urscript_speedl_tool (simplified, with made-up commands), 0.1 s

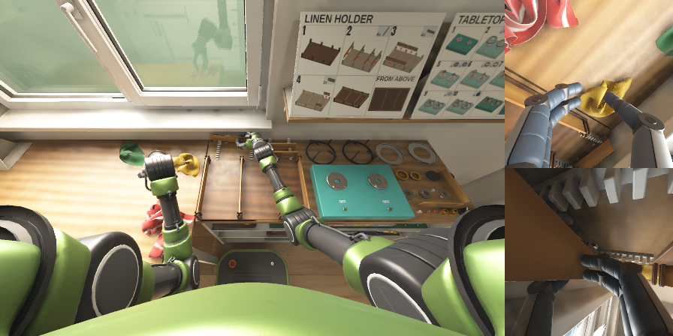R -74 717 626, -68 55 48, -38 31 -87, 0, tips 0 -18 147, 12 -2 137, -12 -2 137. L -363 637 372, -16 97 20, -61 -26 75, 32, tips 0 31 146, 12 -18 147, -12 -18 146. Base. Head 0 58. Camera 1559, 0 85 53, 100 0 0

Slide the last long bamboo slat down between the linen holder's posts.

right: speedl(in_tool([0.000, 0.000, 0.000, 0.00, 0.00, 0.00]), a=5)
right: rq_move(255)
right: set_thumb([0.000, 0.000, 0.000])
right: set_index([0.000, 0.000, 0.000])
right: set_middle([0.000, 0.000, 0.000])
left: speedl(in_tool([0.000, 0.000, 0.000, 0.00, 0.00, 0.00]), a=5)
left: rq_move(191)
left: set_thumb([0.000, 0.000, 0.000])
left: set_index([0.000, 0.000, 0.000])
left: set_middle([0.000, 0.000, 0.000])
set_base([0.000, 0.000, 0.00])
set_head([0.00, 0.00])
